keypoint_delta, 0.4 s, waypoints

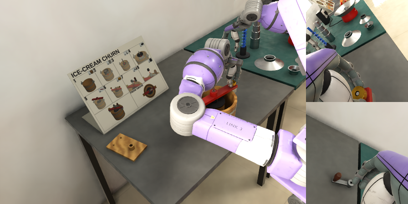R 288 596 1130, 0 100 0, -42 0 91, 47, tips 15 16 124, 24 77 125, 7 78 125, -10 40 66. L 233 615 870, 0 100 0, -61 0 -79, 19, tips 15 -31 124, 23 -65 125, 6 -65 125, -10 -43 56. Base. Camera 1557, -9 61 79, 99 14 0

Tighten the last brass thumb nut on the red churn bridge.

R500500500502500496498500504t500500500i500500500m500500500r500500500 L499500500509500513492500487t501477491i498512496m500512495r500500500 B500500500
